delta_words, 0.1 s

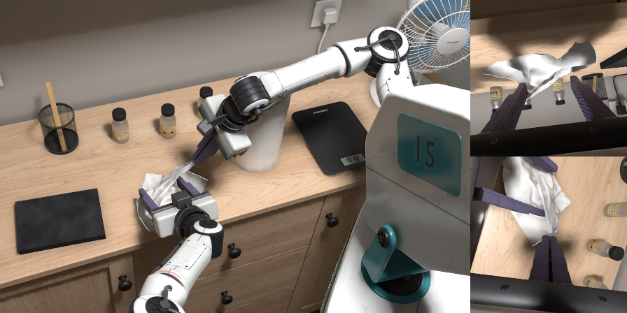R 8 1026 866, -34 93 15, -50 -31 81, 2. L -72 1072 808, -39 47 79, -90 0 -44, 78. Camera 1962, 7 76 65, 100 -9 0

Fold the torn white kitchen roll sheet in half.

R right 0 tipaway 0 close 2 L right 7 up 5 near 20 tipaway 1 cw 3 close 4
